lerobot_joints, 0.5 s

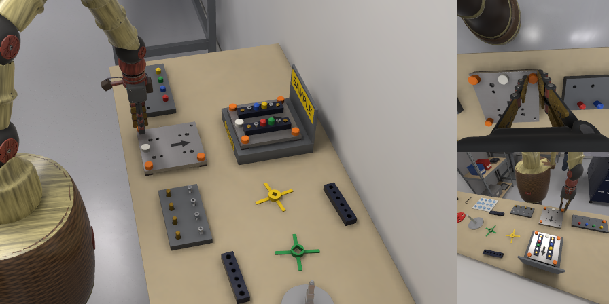R joints -47 21 36 98 0 24 47, 377 376 53, 1 1 -100, 0 100 1, 22. Torso joints 265. Base. Camera 308 -1055 1298, 17 70 -69, 97 -23 0
{"j1.pos": -47.2, "j2.pos": 21.4, "j3.pos": 35.6, "j4.pos": 98.1, "j5.pos": 0.1, "j6.pos": 24.0, "j7.pos": 47.0, "grip.pos": 16, "t1.pos": 264.9, "forward.pos": 0.0, "left.pos": 0.0, "turn_left.pos": 0.0}

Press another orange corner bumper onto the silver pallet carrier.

{"j1.pos": -47.3, "j2.pos": 23.5, "j3.pos": 36.4, "j4.pos": 96.9, "j5.pos": 0.1, "j6.pos": 22.4, "j7.pos": 47.0, "grip.pos": 0, "t1.pos": 264.8, "forward.pos": 0.0, "left.pos": 0.0, "turn_left.pos": 0.0}
